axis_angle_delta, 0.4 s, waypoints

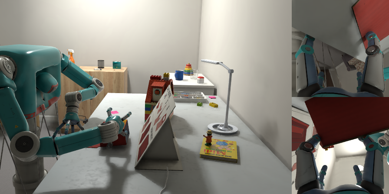R 476 -90 131, 5 99 -12, -57 12 81, 112, tips 0 -63 123, 63 0 123, 0 63 123, -63 0 123. L 222 -12 9, 5 -59 -80, 100 8 1, 126, tips 0 79 120, 78 0 120, 0 -79 120, -79 0 120. Base. Camera 645 -1297 538, -4 97 -23, 100 4 2

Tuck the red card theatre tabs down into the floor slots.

right position: -0.6 0.2 0.3; rotation: -0.24 -0.95 -0.18 2.9; gripper: 11.1; thumb: 0.0 0.1 0.0; index: 0.1 0.0 0.0; middle: 0.0 0.0 0.0; ring: -0.1 0.0 0.0
left position: -0.5 0.1 -0.9; rotation: 0.15 0.99 -0.04 3.6; thumb: 0.0 -2.1 0.7; index: 0.0 0.0 0.0; middle: 0.0 0.0 0.1; ring: 0.0 0.0 0.1
base: 0.0 0.0 0.0
